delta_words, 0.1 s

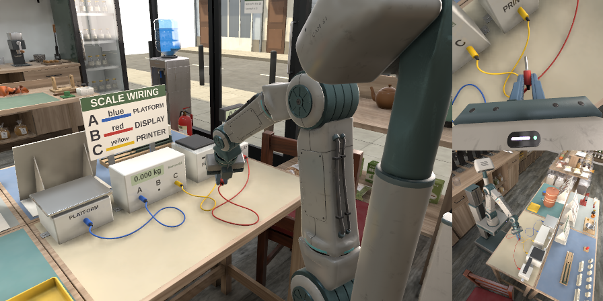R -15 486 931, -10 86 49, 98 0 21, 14. Base. Camera 568, 0 38 93, 100 0 0

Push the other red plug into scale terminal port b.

R left 54 down 1 near 25 ccw 12 close 13 B500500500
